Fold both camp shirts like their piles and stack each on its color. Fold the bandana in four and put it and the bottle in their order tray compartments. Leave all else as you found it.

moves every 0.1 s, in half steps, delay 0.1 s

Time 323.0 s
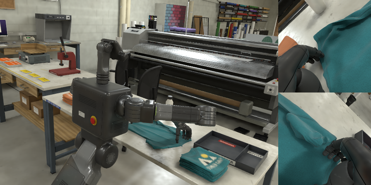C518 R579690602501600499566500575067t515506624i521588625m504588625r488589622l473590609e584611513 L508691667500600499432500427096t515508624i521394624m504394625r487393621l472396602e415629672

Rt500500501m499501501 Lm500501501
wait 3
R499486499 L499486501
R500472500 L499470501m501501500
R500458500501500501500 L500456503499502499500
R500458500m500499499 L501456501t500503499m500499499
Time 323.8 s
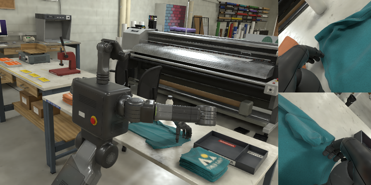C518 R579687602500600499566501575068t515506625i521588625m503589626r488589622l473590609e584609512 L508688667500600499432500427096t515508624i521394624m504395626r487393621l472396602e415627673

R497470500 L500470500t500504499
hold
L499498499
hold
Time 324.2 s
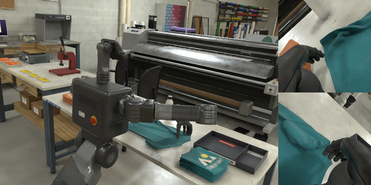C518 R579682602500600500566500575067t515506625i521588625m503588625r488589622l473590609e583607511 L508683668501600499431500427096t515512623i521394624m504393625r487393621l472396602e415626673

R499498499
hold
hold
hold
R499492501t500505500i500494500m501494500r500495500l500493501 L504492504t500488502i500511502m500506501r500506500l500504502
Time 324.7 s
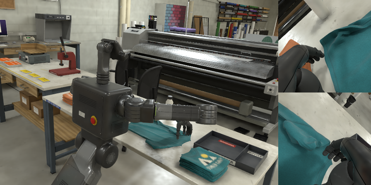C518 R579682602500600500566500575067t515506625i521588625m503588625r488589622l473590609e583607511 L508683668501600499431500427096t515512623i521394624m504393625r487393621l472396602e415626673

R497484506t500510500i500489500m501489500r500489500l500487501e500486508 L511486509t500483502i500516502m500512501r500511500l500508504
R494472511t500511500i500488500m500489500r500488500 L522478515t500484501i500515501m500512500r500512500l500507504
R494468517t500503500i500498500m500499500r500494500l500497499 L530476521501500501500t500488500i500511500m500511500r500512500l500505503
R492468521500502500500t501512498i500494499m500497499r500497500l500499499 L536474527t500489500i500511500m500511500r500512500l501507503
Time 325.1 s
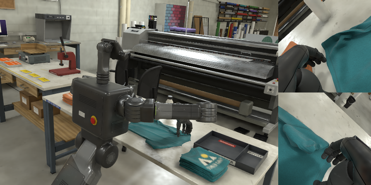C518 R579678604500600500566500575047t515516625i521577625m504578625r488577622l473578609e583605513 L512680670500600499431499427069t515493624i521412626m504407626r487407622l472404607e418624673

R495472527t500502500i500498500m500497500 L540476528t500487500i500511500m500512500r500512500l501510503e535484503
R495480530t500505500i500496500m500497500 L541482530t500488500i500511500m500512500r500512500l500510502
R496488531499500499500t501513498i500492499m500495500 L543488528t500497500i500505500m500512500r500512500l500511500
R497494535t500499500i500501500m500500501 L543496528500498500500t500498500i500505500m500506500r500505500l500511500
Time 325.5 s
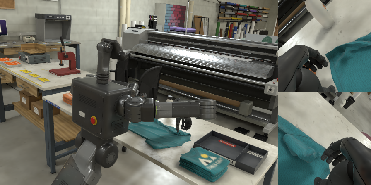C518 R578675610500600499567501575034t515524624i521572625m504575625r488576622l473578609e583603518 L520677676500600499431499427042t515480625i521425626m504423626r487423622l473417609e425622673

R499496540500502500500m500501500 L543500528t500498500m500505500r500504500l500504500
R500500544t499491501m500502500 L541506530t501494499i500505499m500501499r500502500l500504500
R500504544500502500500 L537508528501498499500t500499500i500501500m500502500l500501500
R499506537 L528508524t499500500l500503500
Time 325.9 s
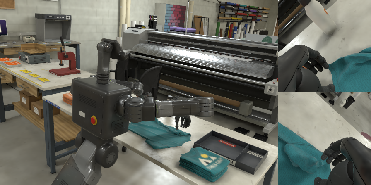C518 R578675618500600499567501574041t515519624i521575625m504575625r488576622l473578609e583603527 L528678682500600499432499427034t515477624i521429625m504427625r488427622l473424609e432623672

R499504525501502499500 L518506516501498499500t500501500m500501500
R498502513 L510504507l500501500
hold
hold
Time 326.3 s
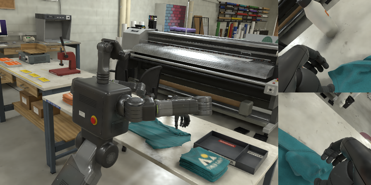C518 R578676622500600499568500573042t515519624i521575625m504575625r488576622l473578609e582604530 L531679684500600499433499426035t515478624i521428626m504428625r488427622l473425609e435624672

hold
R500502497t500503500i500499500r500497500l500498500 L501504501
R499508496t501510499i500496500m500498500 L506510503
R499516493t500503500i500499500m500499500r500498500 L510518502
R496524493t501510498i500495499m500497499e500506503 L513522502
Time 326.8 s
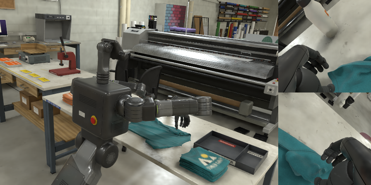C518 R578677621500600500568500573034t515524624i521573625m504574625r488574622l473576609e582605530 L532681685500600499433500426035t515478624i521428626m504428625r488427622l473425609e436625671

R497532491t500496500i500501500m500499500 L510526502
R497534494t500495501 L504526502500498500500e510508496
R499532496i500502501 L500526500e506506497
R499528499500498500500 L499522499
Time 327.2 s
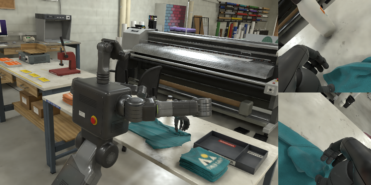C518 R578683620500600500568500573036t515522624i521573625m504573625r488573622l473576609e582608530 L533686685500600499433499425035t515478624i521428626m504428625r488427622l473425609e438627671

R499524499 L500516497
R500518500 L500512497
R500508500
hold
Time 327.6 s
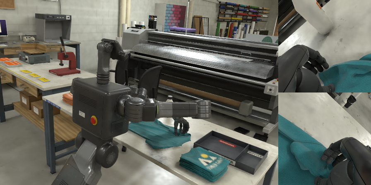C518 R578688620500600499567500574038t515520625i521573626m504573625r488573622l473576609e582610531 L534690685500600499433499425035t515478624i521428626m504428625r488427622l473425609e438628670

hold
L497498500
L497500500
L497502500
L500502500
L500502500
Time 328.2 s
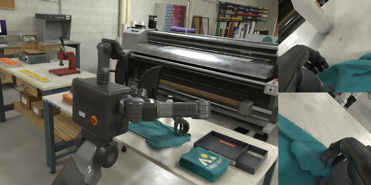C518 R578688620500600499567500574038t515520625i521573626m504573625r488573622l473576609e582610531 L533690685500600499433499425035t515478624i521428626m504428625r488427622l473425609e438629670

L499504499
hold
R499498499 L499502499
hold
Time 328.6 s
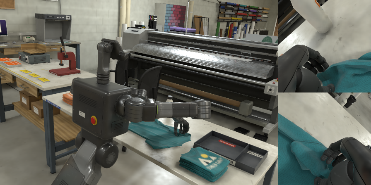C518 R578688620500600499567500574038t515520625i521573626m504573625r488573622l473576609e582610531 L534691685500600499433499425035t515478624i521428626m504428625r488427622l473425609e438629670

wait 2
Lt500496500i500506500m500505500r500505500l500504500
hold
Li500506500m500505500r500505500l500505500
Lt500497500i500506500m500505500r500505500l500505500
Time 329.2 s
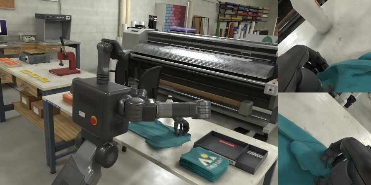C518 R578688620500600499567500574038t515520625i521573626m504573625r488573622l473576609e582610531 L534691685500600499433499425028t515476624i521433626m504432625r488432622l472429609e439629670

L499502501t500497500i500506500m500505500r500505500l500505500
Lt500496500i500507499m500505500r500505500l500505500
L501502501t500496500i500507499m500505500r500505500l500506500
Lt500496500i500506500m500505500r500505500l500506500
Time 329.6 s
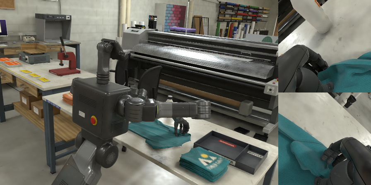C518 R578688620500600499567500574038t515520625i521573626m504573625r488573622l473576609e582610531 L534691685500600499433499425018t515473624i521441625m504438625r488438622l472435609e439629670

L501502501t500496500i500504500m500505500r500505500l500506500
Lt500496500i500505500m500505500r500505500l500506500
Lt500495500i500505500m500505500r500505500l500506500
L499504501t500495500i500505500m500505500r500505500l500506500
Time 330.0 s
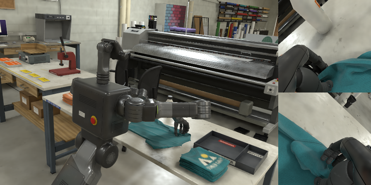C518 R578688620500600499567500574038t515520625i521573626m504573625r488573622l473576609e582610531 L534691686500600499433499425008t514469624i521447626m504444626r488444622l472443610e439629670

Lt501495500i500506499m500506500r500505500l500506500
L497502500t501494500m500506500r500505500l501505500
Lt501494500m500505500r500505500
Lt501494499i499503499m500502499
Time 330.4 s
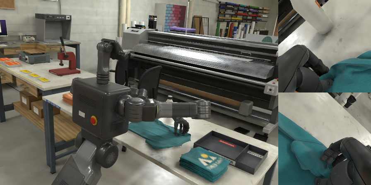C518 R578688620500600499567500574038t515520625i521573626m504573625r488573622l473576609e582610531 L534691686500600499433499425000t515466625i521451625m504450627r487450622l472450610e439629670

Lt501488497i499506498m500504498
Lt501485495i499507497m500505497
Li499508497
hold
hold
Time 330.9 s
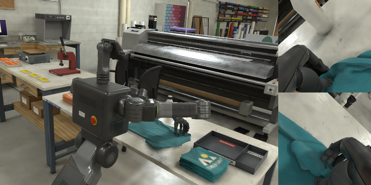C518 R578688620500600499567500574038t515520625i521573626m504573625r488573622l473576609e582610531 L534691686500600499433499425000t514465625i521451625m503451626r487453622l473451610e439629670

hold
Rt500504500i500496500m500498500r500497500l500496500
Rt500506500i500494500m500495500r500495500l500494500
Rt500506500i500494500r500494500
Rt500505500i500494500m500495500r500494500l500495500
Rt500505500i500494500m500495500r500494500l500495500
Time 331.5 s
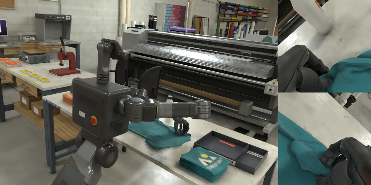C518 R578688620500600499567500574026t515526625i521567626m504569625r488568622l473570609e582610531 L534691686500600499433499425000t514465625i521451625m503451626r487453622l473451610e439629670

Rt500505500i500494500r500494500l500495500
Rt500505499i500493499m500495500r500494500l500496500
Rt500505499i500493499m500495500r500494500l500496500
Rt500505500i500494500m500495500r500494500l500496500
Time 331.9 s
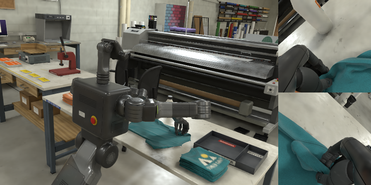C518 R578688620500600499567500574014t515532624i521559625m504563625r488560622l472564609e582610531 L534691686500600499433499425000t514465625i521451625m503451626r487453622l473451610e439629670

Ri500495500m500495500r500494500l500496500
Rt500504500i500494500m500495500r500494500l500496500
Rt499505500i500494499m500495500r500494499l500496500
Rt499506500i500493499m500495500r500494499l500496500
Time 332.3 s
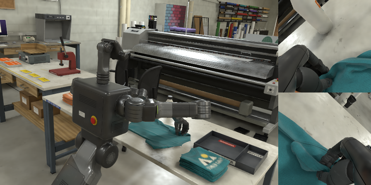C518 R578688620500600499567500574005t516535625i521554626m504556625r488553622l472559609e582610531 L534691686500600499433499425000t514465625i521451625m503451626r487453622l473451610e439629670

Rt500507499i500493498m500495500r500495500l500496500 Lt502484495i499509496m501505497
R497494500t500508499m500494500l500496500 L499498499t503476491i498513494m501507496
R494490500t500504499i499497499m500494499l500496500 L497492497t504469487i498517492m502509495
R492482500t500509497i499495498m500497498l500495500 L496484496500502500500
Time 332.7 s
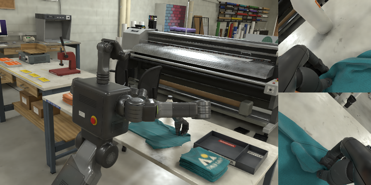C518 R578688620500600499567500574001t515536626i522552626m504552627r487547622l472554609e582610531 L534691686500600499434499425000t513464625i517450625m503451626r487453622l473451610e439629670

R492476497500502500500t501519494i498489496m500495497 L492476494501502499500t505470487i502519492
R489472494t503529489i498484494m501493496 L489472491m499510495
R488470490t504534485i497481492m501491495 L490472490
R483472488 L489474485
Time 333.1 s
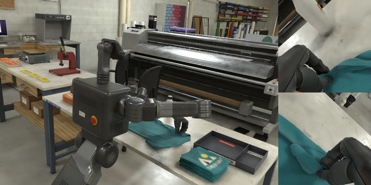C518 R576684620500600499568500573000t515537626i522552626m504552626r488547622l472549609e583608530 L533687685500600500433500426000t513463625i521450625m504451626r487453622l473451610e437627671

R485472487t503534485m501490495 L486476485
R484476485 L484478482
R485476484e500482492 L484480482
R486482483 L485486484
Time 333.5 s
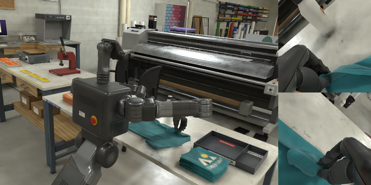C518 R574679617500600499568500573000t515538625i525551626m505553627r488547622l472549609e583605528 L531683682500600500433500426000t513462624i521451625m502452626r487453622l473451610e434626672

R488486487i494483492 L489490488
R492492491 L492494494
hold
Rt504533485i496481492
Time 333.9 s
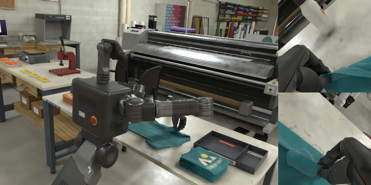C518 R572677615500600499568500573000t514539625i523552626m505553627r488547622l472549609e583604526 L529681680500600500433500426000t513462624i521451625m502452626r487453622l473451610e433625672

hold
hold
hold
hold
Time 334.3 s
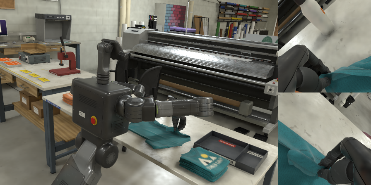C518 R572677615500600499568501573000t513538625i521552626m505553627r488547622l472549609e583604526 L529681680500600499433500426000t513462624i521451625m502452626r487453622l473451610e433625672

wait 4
R497498497 L495498494503500497500
R496500496 L490498490506500495500
R493504493 L485498484512500489500
R492508491 L479500481515500486500e469506502
R490510490 L475502477518500484500
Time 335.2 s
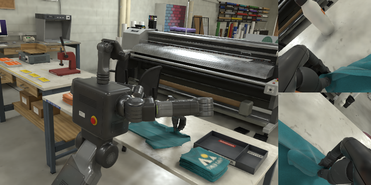C518 R571678614500600499568500573000t513538625i521552626m505553627r488547622l472549609e583605526 L527681678505600505433507426000t513462624i521451625m502452626r487453622l473451610e429627672

R490510490 L474502475518500481500
R490512490 L474504475520500481500
R492512491 L475506477520500481500
R492512491 L480508478520500481500
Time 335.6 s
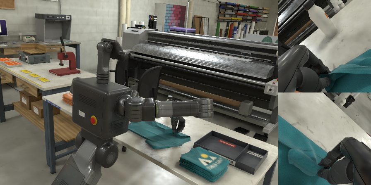C518 R570680613500600499568500573000t513538625i521552626m505553627r488547622l472549609e583606526 L523682674517597517435524428000t513462624i521451625m502452626r487453622l473451610e423631672

R492512491 L480510478519500482500
R492512491 L480512478520500481500
R493514493500498500500 L479514481520500481500
R496516496 L482516484519500482500e483528491
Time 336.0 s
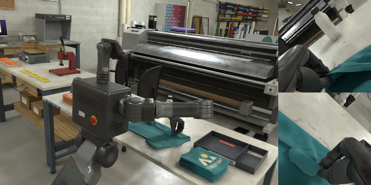C518 R569683611500600499568500573000t513538625i521552626m505553627r488547622l472549609e583608525 L520684671529591530439541432000t513462624i521451625m502452626r487453622l473451610e418637670

R499518499 L485514487518500484500e489524491
R500516500 L489512488515500486500
R500510500 L490508490510500490500
R499504499
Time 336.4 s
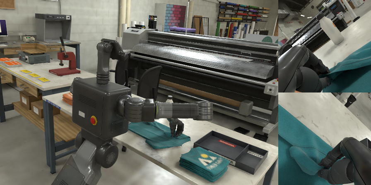C518 R569686611500600499567501574000t513538625i521552626m505553627r488547622l472549609e583610526 L518687669537584539444554438000t513462624i521451625m502452626r487453622l473451610e416641668

hold
hold
hold
R499494499t505529487i499484493m500491495r500502500l500502501 L497498497501500499500t505475488i498514493m503506496r500498500l499498500
R497490500t503512494i500498498m499502497r499511501l498509502 L495496494t504489495i500502498m502497498r499491501l498490501
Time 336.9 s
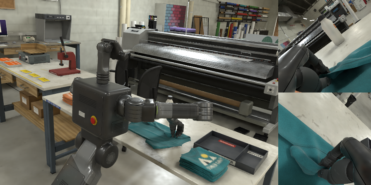C518 R568687611500600499567501574000t513538625i520552626m505553627r488547622l472550609e583610526 L518687669539583540444556438000t513462624i522452625m503452626r487453622l473451610e416641668

R497486500t502492498i501513500m499513499r499520500l499519501 L490494490t502506499i500487500m500483501r500487500l498484501
R496482498t502484499i502517500m499516499r500521500l501521500 L488492487499498501500t501512501i498482501m500486500r500484501l500483500
R497480497t502481500i501518499m500515500r501513499l502514499 L485492484497498503500t501515502i498482500m500485500r501490499l501491499
R497478497t500489501i500509499m500507500r501506500 L484492482496500504500t500509501i499491500m501494499r500492499l501494499
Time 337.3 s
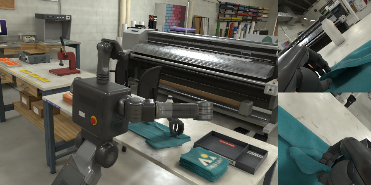C518 R568684611500600499567500574028t515525624i521569626m504569625r487569622l472572610e583609525 L516686666538583540445555438021t515471624i522435625m504435625r487436622l472433610e415642668

R497480497t500497500r500502500l501502499 L482492484t500503500
R497480497i500499500 L485494487497500503500i500501500
R497484497t500501500 L488494490
R499488499 L492496491499500501500
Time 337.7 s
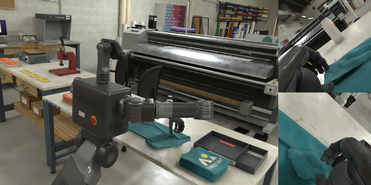C518 R568681611500600499567500574034t515522624i521571625m504571625r487571622l473573609e583607524 L513685664536585538443553437027t515474624i521433625m504433625r487432621l472430610e413641668

L495496494
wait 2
L499498499
hold
R497494497t500498500i500502500m500502500r500502500l500502500 L497496497499500501500t500504500i500495500m500495500r500495500l500495500
R494492497e500490503 L494492497496500504500
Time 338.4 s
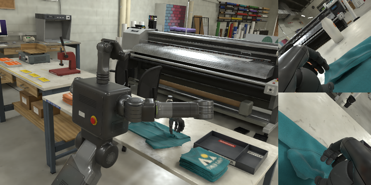C518 R568680611500600499567501574034t515522624i521571625m504572625r487571622l473574609e583607524 L512685663536585538443552437027t515474624i521433625m504432625r487432621l472430610e413641668

R492486494500502500500m500501500 L492486497491500508500r500497500e500480508
R490484493 L490482495488500511500e501472510
R489478491 L490478495485500514500
R486482488 L490480495482500516500
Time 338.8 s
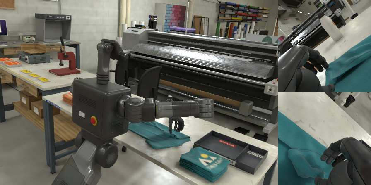C518 R567678610500600499568500573037t515521624i521573625m504573625r487573622l473575609e583604524 L511683662531589533441545434035t515478624i521428625m504428625r487428621l472425610e413637669

R483482488 L492478497481500518500
R483484488 L493478498481500518500
R481484488 L493478501481500518500
R479486489 L494478503481500518500
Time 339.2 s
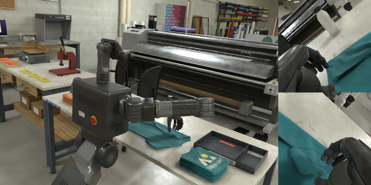C518 R564675608500600499568501573037t515521624i521573625m504573625r487573622l473575609e583603523 L509680662521596521436530429035t515478624i521428625m504428625r487428621l472425610e413632671

R478490488 L497480503481500518500
R476492486 L498482504481500518500
R475492485 L500482506482500516500
R475494485 L500484506482500516500
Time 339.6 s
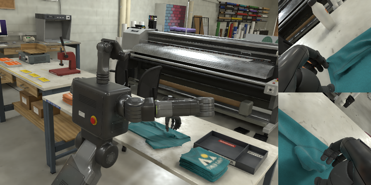C518 R560673606500600499568501573037t515521624i521573625m504573625r487573622l473575609e583603523 L508677662509599509434513426035t515478624i521428625m504428625r487428621l472425610e415627672

R478496488 L501486504485500514500
R482498489 L500490503488500511500e510480505
R488498493 L500494503
R493498496 L499496501497500503500
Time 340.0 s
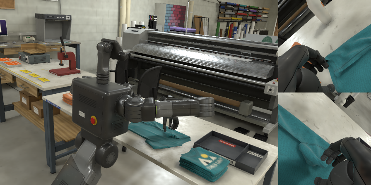C518 R556673604500600499568501573037t515521624i521573625m504573625r487573622l473575609e583603523 L508675663501600500433500426035t515478624i521428625m504428625r487428621l472425610e417624673

hold
hold
hold
B496500500
